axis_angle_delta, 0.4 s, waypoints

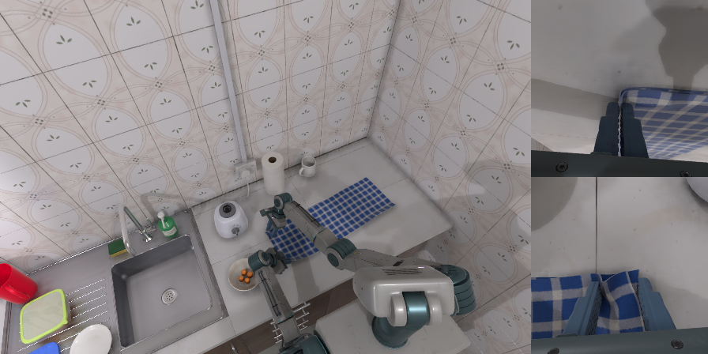R 708 42 876, -9 41 -91, 100 7 -6, 36. L 530 35 886, 5 -65 -76, 100 7 0, 2. Camera -10 277 2236, 60 -20 -77, -41 -91 -8

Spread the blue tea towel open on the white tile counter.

right position: -0.9 0.0 -0.4; rotation: -0.06 1.00 -0.05 1.5; gripper: 2.5
left position: 0.0 0.0 0.0; gripper: 0.4
